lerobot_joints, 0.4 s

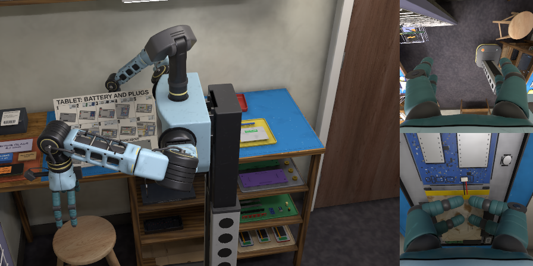R joints 54 95 -96 84 -80 48 72, 294 -597 855, 1 1 -100, -5 100 1, 6, tips 19 -11 109, 19 11 109, -19 11 109, -19 -11 109. L joints -1 121 20 96 123 -103 106, 388 409 1288, 0 0 -100, 0 -100 0, 112, tips 19 66 131, 19 -66 131, -19 -66 131, -19 66 131. Torso joints 789. Base. Camera 177 1414 2227, -11 -80 -59, -99 13 1
{"right_j1.pos": 54.5, "right_j2.pos": 94.9, "right_j3.pos": -96.3, "right_j4.pos": 83.8, "right_j5.pos": -80.1, "right_j6.pos": 48.4, "right_j7.pos": 71.8, "right_grip.pos": 5, "right_thumb_x.pos": 18.6, "right_thumb_y.pos": -11.2, "right_thumb_z.pos": 109.3, "right_index_x.pos": 18.6, "right_index_y.pos": 10.9, "right_index_z.pos": 109.1, "right_middle_x.pos": -18.6, "right_middle_y.pos": 11.0, "right_middle_z.pos": 109.3, "right_ring_x.pos": -18.6, "right_ring_y.pos": -11.1, "right_ring_z.pos": 109.4, "left_j1.pos": -0.7, "left_j2.pos": 120.5, "left_j3.pos": 20.1, "left_j4.pos": 96.2, "left_j5.pos": 123.5, "left_j6.pos": -103.2, "left_j7.pos": 105.9, "left_grip.pos": 100, "left_thumb_x.pos": 18.6, "left_thumb_y.pos": 66.1, "left_thumb_z.pos": 131.1, "left_index_x.pos": 18.6, "left_index_y.pos": -66.1, "left_index_z.pos": 131.0, "left_middle_x.pos": -18.6, "left_middle_y.pos": -66.1, "left_middle_z.pos": 131.0, "left_ring_x.pos": -18.6, "left_ring_y.pos": 66.1, "left_ring_z.pos": 131.0, "t1.pos": 788.9, "forward.pos": 0.0, "left.pos": 0.0, "turn_left.pos": 0.0}

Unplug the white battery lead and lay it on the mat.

{"right_j1.pos": 54.2, "right_j2.pos": 94.4, "right_j3.pos": -96.5, "right_j4.pos": 83.2, "right_j5.pos": -79.8, "right_j6.pos": 47.9, "right_j7.pos": 71.6, "right_grip.pos": 5, "right_thumb_x.pos": 18.6, "right_thumb_y.pos": -10.7, "right_thumb_z.pos": 109.5, "right_index_x.pos": 18.6, "right_index_y.pos": 10.5, "right_index_z.pos": 109.4, "right_middle_x.pos": -18.6, "right_middle_y.pos": 10.9, "right_middle_z.pos": 109.4, "right_ring_x.pos": -18.6, "right_ring_y.pos": -11.0, "right_ring_z.pos": 109.6, "left_j1.pos": -0.7, "left_j2.pos": 120.5, "left_j3.pos": 20.1, "left_j4.pos": 96.3, "left_j5.pos": 123.5, "left_j6.pos": -103.2, "left_j7.pos": 105.9, "left_grip.pos": 100, "left_thumb_x.pos": 18.6, "left_thumb_y.pos": 66.1, "left_thumb_z.pos": 131.1, "left_index_x.pos": 18.6, "left_index_y.pos": -66.1, "left_index_z.pos": 131.0, "left_middle_x.pos": -18.6, "left_middle_y.pos": -66.1, "left_middle_z.pos": 131.0, "left_ring_x.pos": -18.6, "left_ring_y.pos": 66.1, "left_ring_z.pos": 131.0, "t1.pos": 788.9, "forward.pos": 0.0, "left.pos": 0.0, "turn_left.pos": 0.0}
